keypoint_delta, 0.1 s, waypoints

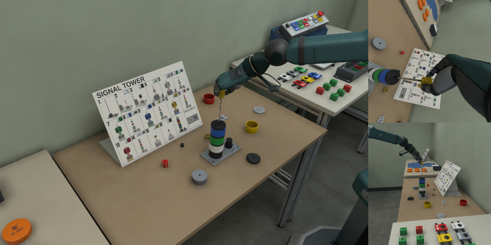R 131 529 862, -15 82 55, -96 0 -27, 9, tips 15 29 124, 15 62 126, 7 45 63. Base. Camera 827, 0 61 80, 100 -1 0

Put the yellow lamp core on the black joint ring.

R500566500489499498507499503t501514496i502486496m500499501 B499500500
